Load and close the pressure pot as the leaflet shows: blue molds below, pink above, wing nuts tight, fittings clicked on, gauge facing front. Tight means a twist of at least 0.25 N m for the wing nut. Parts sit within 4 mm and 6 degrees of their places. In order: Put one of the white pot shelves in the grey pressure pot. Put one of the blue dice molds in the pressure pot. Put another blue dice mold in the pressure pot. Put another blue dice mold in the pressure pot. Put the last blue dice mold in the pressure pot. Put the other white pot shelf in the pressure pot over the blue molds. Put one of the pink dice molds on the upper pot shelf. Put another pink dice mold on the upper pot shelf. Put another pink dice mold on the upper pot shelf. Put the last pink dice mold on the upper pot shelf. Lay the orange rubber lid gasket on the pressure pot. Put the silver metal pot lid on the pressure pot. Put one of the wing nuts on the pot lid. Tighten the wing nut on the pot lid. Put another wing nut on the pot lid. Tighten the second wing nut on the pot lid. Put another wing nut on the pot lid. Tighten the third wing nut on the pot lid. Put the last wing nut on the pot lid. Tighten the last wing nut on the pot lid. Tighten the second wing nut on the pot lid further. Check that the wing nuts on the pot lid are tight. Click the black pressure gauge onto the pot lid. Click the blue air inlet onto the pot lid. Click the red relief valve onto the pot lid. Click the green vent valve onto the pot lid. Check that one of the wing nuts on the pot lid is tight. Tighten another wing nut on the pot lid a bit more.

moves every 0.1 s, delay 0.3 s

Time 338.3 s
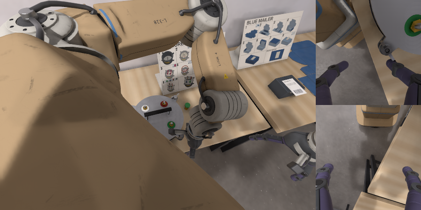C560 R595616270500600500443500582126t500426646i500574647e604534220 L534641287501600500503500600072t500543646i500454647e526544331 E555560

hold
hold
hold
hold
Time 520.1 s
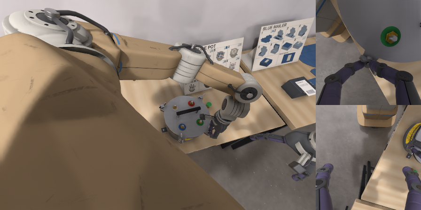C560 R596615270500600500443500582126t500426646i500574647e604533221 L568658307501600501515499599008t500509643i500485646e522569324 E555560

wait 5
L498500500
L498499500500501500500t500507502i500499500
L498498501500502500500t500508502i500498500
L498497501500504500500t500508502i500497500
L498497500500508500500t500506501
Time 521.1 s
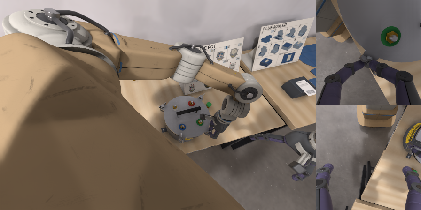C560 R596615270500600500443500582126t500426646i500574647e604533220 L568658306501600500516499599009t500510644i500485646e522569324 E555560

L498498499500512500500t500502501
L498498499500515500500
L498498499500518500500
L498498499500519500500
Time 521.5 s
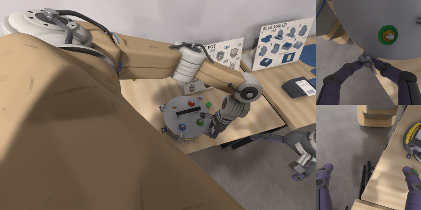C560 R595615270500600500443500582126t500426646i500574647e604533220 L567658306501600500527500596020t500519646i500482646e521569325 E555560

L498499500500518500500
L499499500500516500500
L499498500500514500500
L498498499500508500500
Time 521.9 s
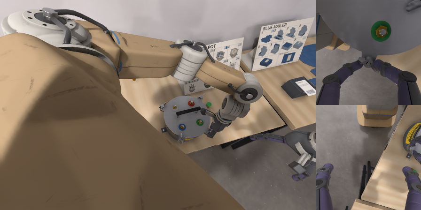C560 R595615270500600500443500582126t500426646i500574647e604533220 L567657306501600500552500586020t500519646i500482646e522567325 E555560

Li500502500
hold
Lt500499499
Li500503500
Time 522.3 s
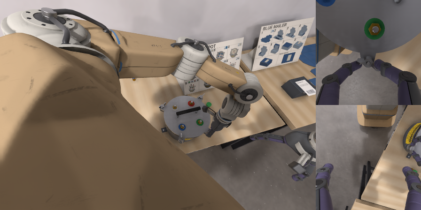C560 R595615270500600500443500582126t500426646i500574647e604533220 L567657306501600500562500579022t500519647i500481647e522567325 E555560

L498499500
hold
Lt500498499
hold
hold
Li500503499
Lt500497499
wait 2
Li500504499
hold
Lt500497500
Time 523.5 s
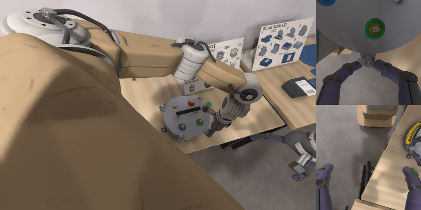C560 R595615270500600500443500582126t500426646i500574647e604533220 L567657306501600500561500579022t500519646i500481647e522567325 E555560

hold
hold
Lt500497499
Li500505499
hold
Lt500497499
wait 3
Lt500496499i500506499
Li500506498
hold
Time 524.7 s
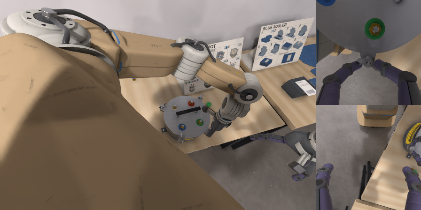C560 R595615270500600500443500582126t500426646i500574647e604533220 L567657306501600500561500579021t500519646i500481647e522567325 E555560

Lt500496498
Li500506498
hold
hold
hold
Li500507499
hold
Li500507498
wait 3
Li500507498
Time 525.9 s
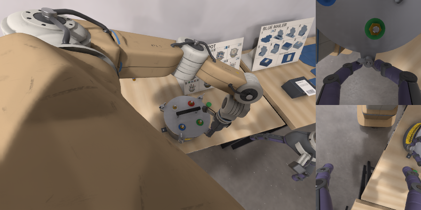C560 R595615270500600500443500582126t500426646i500574647e604533220 L567657306501600500561500579021t500519646i500482647e522567325 E555560

hold
Lt500495499
L498498500500504500500
L498498500500508500500
L498499500500511500500
L498499500500511499500
L498499500500508499500i500509497
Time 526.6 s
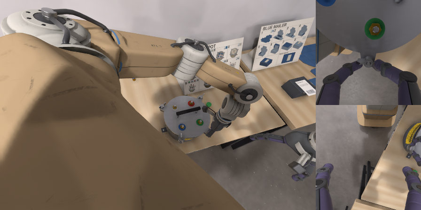C560 R595615270500600500443500582126t500426646i500574647e604533220 L567657306500600499564500577022t500519646i500481647e522566325 E555560

L498499499500506500500t500494498i500510497
hold
Lt500493498i500511497
hold
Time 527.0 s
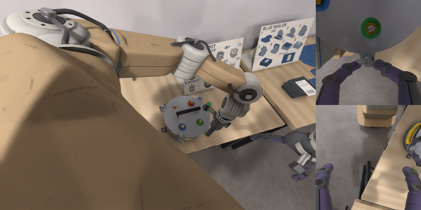C560 R595615270500600500443500582126t500426646i500574647e604533220 L567657307501600499569500572024t500520647i500479647e522566326 E555560

Li500512497
Lt500493497i500512496
Lt500492497i500513496
hold
Li500513496
Li500514496
Lt500491497
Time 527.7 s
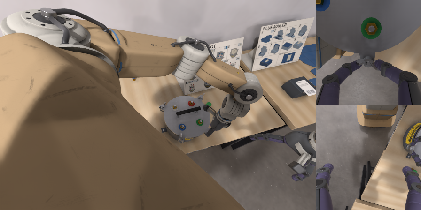C560 R595615270500600500443500582126t500426646i500574647e604533220 L567657306501600499569500572023t500520646i500480647e523566325 E555560

hold
Li500515496
Li500515495
Lt500490497
Li500516495
hold
Lt500492497i500513495
Lt500506498i500500497
Lt500510498i500496497
Lt500512498i500493498
Lt500511499i500491499
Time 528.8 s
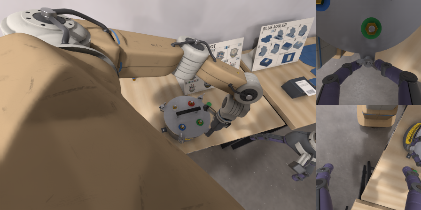C560 R595615270500600500443500582126t500426646i500574647e604533220 L567658306501600499569500572024t500521646i500480646e523566325 E555560

L497498501501503500500t500507500i500491500
Lt500503502i500492501
Li500493501
Li500496502
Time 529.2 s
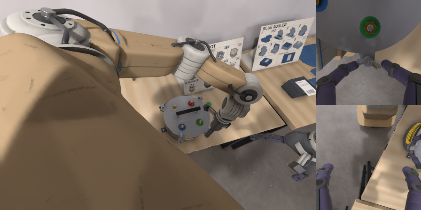C560 R595615270500600500443500582126t500426646i500574647e604533220 L567658306501600500572500569046t500534644i500472644e522566325 E555560

L499498499
hold
hold
hold
hold
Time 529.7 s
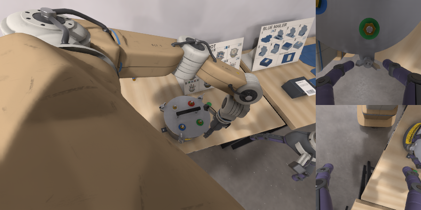C560 R595615270500600500443500582126t500426646i500574647e604533220 L567658306501600500573500569053t500535646i500466646e523566325 E555560

L498493499t500495500i500505500
L498487500500499500500e502491504
L499481503500496500500t500495500i500505500e503485507
L499477507500491500500t500495500i500505500e502482509
L498475516500484500500t500496499i500506499e500480514
L497476524500478500500t500487497i500519495e497478517
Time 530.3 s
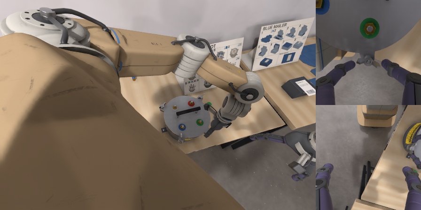C560 R595615270500600500443500582126t500426646i500574647e604533220 L567654307501600500572499570045t500531646i500469647e523563328 E555560

L497482527499476501500t500496499i500506499e496480515
L497489528499477501500t500502501i500497501e497484511
L497494527500479500500e495492509
L496495527500479500500e494497508
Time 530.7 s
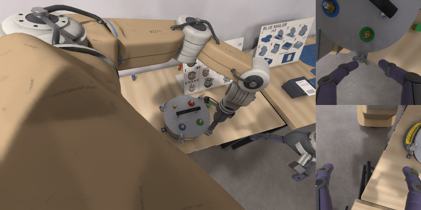C560 R595615270500600500443500582126t500426646i500574647e604533220 L567644315501600500551499586024t500522644i500481644e521554335 E555560

L496496525500480500500
L497497524500480500500
L497496523500481500500
L497496525500480500500
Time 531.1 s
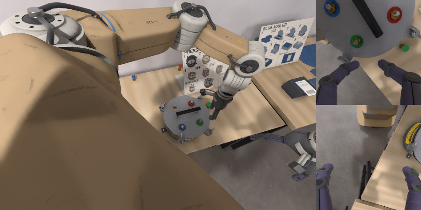C560 R595616270500600500443500582126t500426646i500574647e604534220 L566643327501600500521500598035t500526646i500475646e518552339 E555560

L497496525501480500500
L497496526501481500500
L497496526500481500500
L498496525500480500500
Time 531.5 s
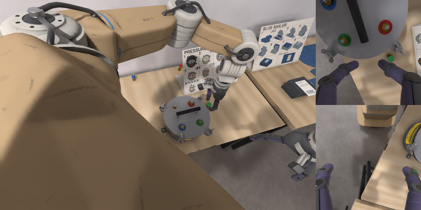C560 R595616270500600500443500582126t500426646i500574647e604534220 L566642336501600500495501600035t500526646i500474646e517552341 E555560

L498495523501481500500
L498495520501483500500e506495495
L498496516500486500500e507496494
L498496510500491500500e506499492
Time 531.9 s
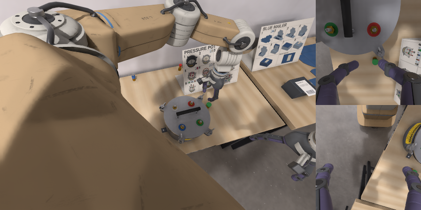C560 R595616270500600500443500582126t500426646i500574647e604534220 L565641350500600500463500593035t500526646i500474646e517551341 E555560

L498496504501495499500e505500494
L497498499e503501496
Le504502496
hold
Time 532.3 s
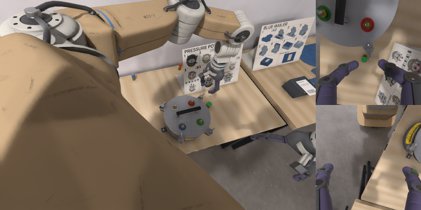C560 R595615269500600500443500582126t500426646i500574647e604533220 L565639357501600500447500585035t500526646i500474646e518549341 E555560

hold
hold
hold
hold
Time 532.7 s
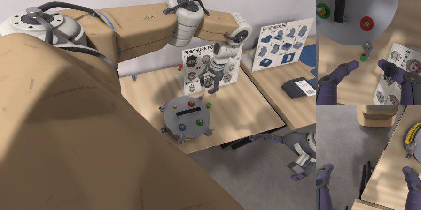C560 R595616270500600500443500582126t500426646i500574647e604534220 L565640357501600500446500584035t500526646i500474646e517550341 E555560

L497497497
hold
L497498497
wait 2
R499501498e499504501 L496500497e503504498
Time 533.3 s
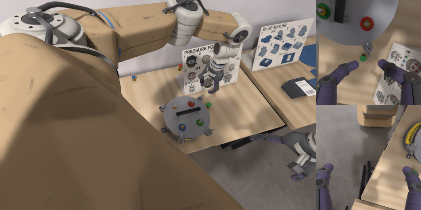C560 R595616270500600500443500582126t500426646i500574647e604534220 L565640356501600501446500584035t500526646i500474646e517550341 E555560

R499508498e499511501 L496506497e503512498
R499516498e499518502 L497515498e504520495
R499521499e499521502 L498521498e506524492
R499519499e499519502 L498519498e506523493
R500516498e499517501 L498515497e504520495
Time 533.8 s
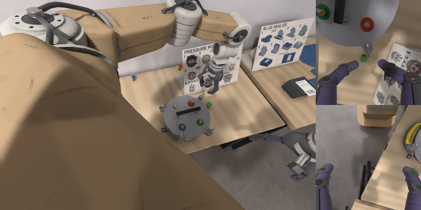C560 R595616270500600500443500582126t500426646i500574647e604534220 L565640356501600501446500584035t500526646i500474646e517551341 E555560

R499514498e499516501 L497513497500500500500e504518496
R499511498e499515501 L497511498e503517497
R499505498e499510501 Le502513499
hold
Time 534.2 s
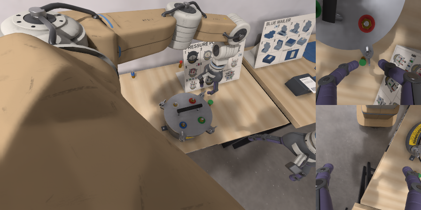C560 R595618269500600500443500582126t500426646i500574647e604536220 L565642356501600500446500584035t500526646i500474646e517554340 E555560

L497498497
hold
hold
L497501498500502500500t500495500i500504500
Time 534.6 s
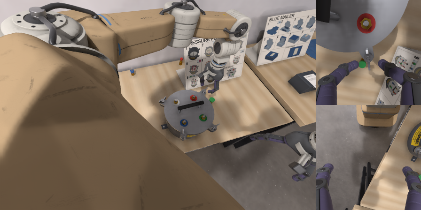C560 R595615269500600500443500582126t500426646i500574647e604533220 L565639356501600500446500584035t500526646i500474646e517552341 E555560

L497504498500505500500
L497506497500509500500t500495500i500504500
L497506497500513500500t500496500i500504500
L497505497501519500500t500499500i500501500
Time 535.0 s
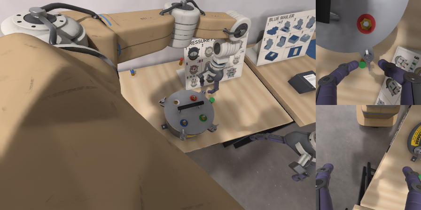C560 R595615269500600500443500582126t500426646i500574647e604533220 L564640356501600500448500585032t500524646i500476646e517553341 E555560

L498503497501525500500t500493498i500510497
L498500497500530500500t500499500i500503500
L498498497500533500500t500493498i500510497
L497497498500532500500t500502501i500497502
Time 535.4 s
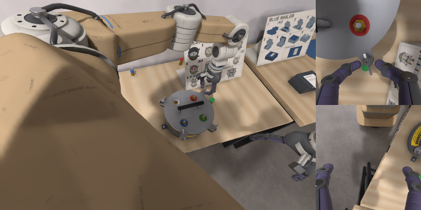C560 R595615269500600500443500582126t500426646i500574647e604533220 L564643356501600500469500595024t500520646i500480646e517554339 E555560

L497497498500531500500i500497502
L498498497500526499500t500504501i500495502
L498499497500522499500t500502501i500498501
L498498498500517500500
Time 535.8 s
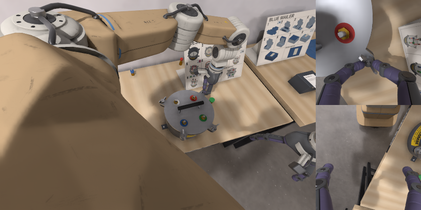C560 R595615269500600500443500582126t500426646i500574647e604533220 L564643356500600500517500599015t500516645i500485645e518553340 E555560

L498498497500513500500
L498498497501507500500t500499500
Li500501499
Lt500498499i500502499
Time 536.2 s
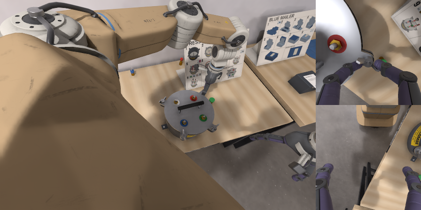C560 R595615269500600500443500582126t500426646i500574647e605533220 L564643356501600499544500590022t500519646i500481647e518552340 E555560

hold
L498498497500502500500t500498499i500503499
L498498497500505500500
L498498497500508500500t500497499
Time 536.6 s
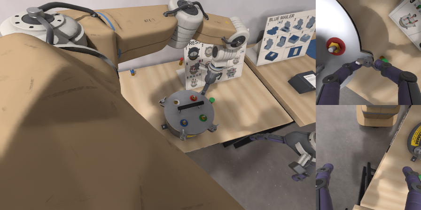C560 R595615269500600500443500582126t500426646i500574647e604533220 L564643356501600500548499588023t500520646i500480647e517552340 E555560

Li500504499
hold
Lt500496499i500506498
L498498497500503500500t500493498i500510497
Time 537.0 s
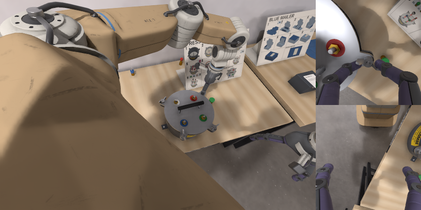C560 R595615269500600500443500582126t500426646i500574647e604533220 L564643356501600500553500585024t500520646i500480647e518552340 E555560

Lt500491497i500513495
hold
Li500513496
Lt500497498i500507497
Lt500506499i500495499
Lt500513500i500488500
Lt500513500i500486500
Lt500512501i500486501
Lt500504500i500494500
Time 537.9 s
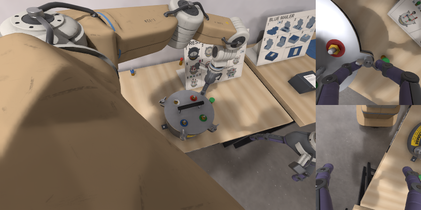C560 R595615269500600500443500582126t500426646i500574647e604533220 L564644356501600500553500585031t500525645i500477646e518552340 E555560

Li500499500
Lt500498500
hold
hold
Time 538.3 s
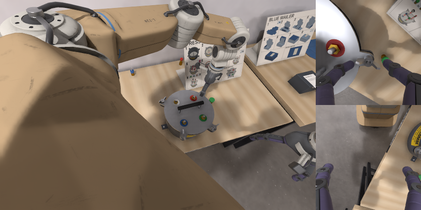C560 R595615269500600500443500582126t500426646i500574647e604533220 L564643356501600500555500583052t500535646i500466647e518551340 E555560

hold
L497492498t500495500i500505500
L496486498500498500500
L491482496500494500500t500495500i500505500
L483481493500490500500t500499500i500501500e482487520
L471483491500486500500t500493498i500510497e471484527
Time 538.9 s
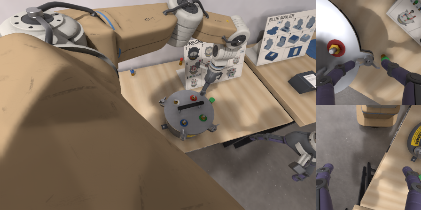C560 R595615269500600500443500582126t500426646i500574647e604533220 L564641356501600500554500584044t500530646i500469647e516550342 E555560

L460488488499482500500t500498500i500503500e465486528
L454493486499479500500t500493499i500510498e463489525
L453496486499478501500t500502501i500498501e464492519
L453499486499479501500e465499516
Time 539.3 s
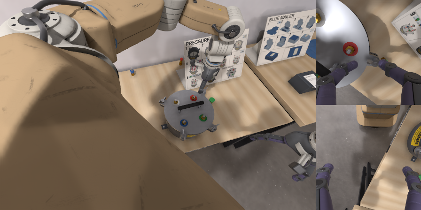C560 R595615269500600500443500582126t500426646i500574647e604533220 L553634353501600501537499593032t500525645i500476645e504544354 E555560

L453499486499479501500e466497513
L453500486499479501500e467496511
R500498499 L454498486499480501500e467496509
L458502487499482501500
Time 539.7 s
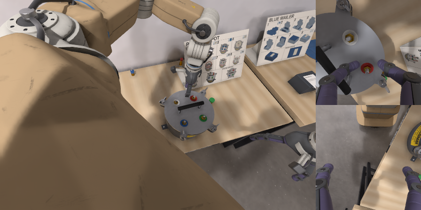C560 R595615269500600500443500582126t500426646i500574647e605533220 L536634348502600501510499600034t500526646i500476646e491541360 E555560

L467502489499486501500
L474507491499490501500
L482509494500494500500
L486509495500496500500
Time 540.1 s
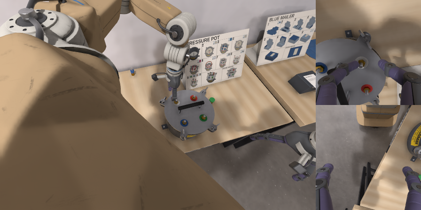C560 R596615270500600500443500582126t500426646i500574647e605533220 L518634343501600501481499598035t500526646i500475646e477541364 E555560

L490506496500497501500
L495502497
L498499498
hold
